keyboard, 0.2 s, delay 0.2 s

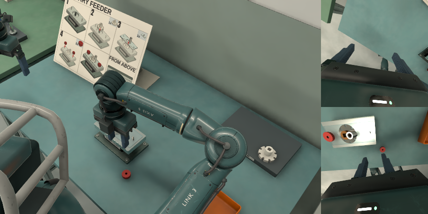R -118 735 547, 0 100 0, 83 0 -56, 40. L -493 695 812, 0 100 0, 94 0 -35, 110. Base. Camera 874, 0 74 67, 100 0 0

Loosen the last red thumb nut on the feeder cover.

R> a17 w41 e6
